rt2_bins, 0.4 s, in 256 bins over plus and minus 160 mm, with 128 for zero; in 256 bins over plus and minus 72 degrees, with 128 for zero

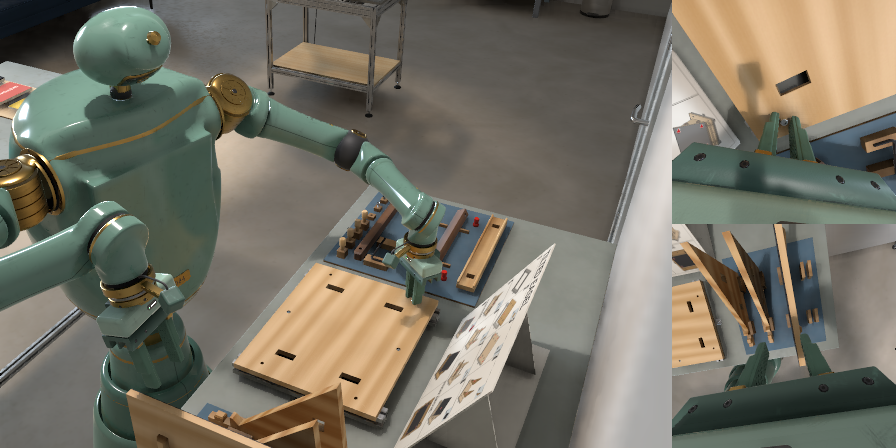R 472 -279 315, 26 5 -97, 27 -96 2, 45. L 496 353 51, 0 -1 -100, -91 40 0, 16. Base. Camera 1084 -680 1037, -51 65 -56, 78 63 2

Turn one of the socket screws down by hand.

0 128 128 128 128 128 128 151 128 128 128 128 129 176 219 128 128 128
